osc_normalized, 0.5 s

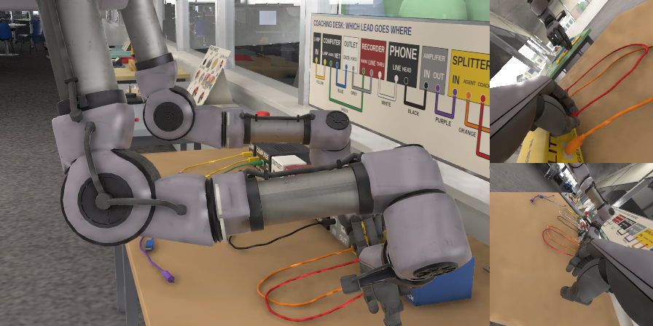R 425 -195 893, 17 24 -96, -11 97 22, 29, tips 15 25 125, 22 69 126, 5 69 125, -11 40 66, -27 38 60. L 472 115 840, 22 -19 -96, -15 96 -23, 6, tips 15 -37 124, 21 -58 126, 5 -58 125, -12 -41 57, -27 -39 52. Base. Camera 213 -907 1291, 4 97 -26, 100 -4 0

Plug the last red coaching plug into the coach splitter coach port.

[0.000, 0.000, 0.000, 0.000, 0.000, 0.000, 0.40, 0.000, 0.000, 0.000, 0.000, 0.000, 0.000, 0.000, 0.000, 0.000, 0.000, 0.000, 0.000, 0.000, 0.000, 0.000, 0.047, 0.021, 0.000, -0.001, 0.008, -0.066, 1.00, 0.000, 0.000, 0.000, -0.006, 0.004, -0.004, 0.000, 0.000, 0.000, -0.001, -0.006, -0.013, -0.001, -0.005, -0.006, 0.000, 0.000, 0.000]
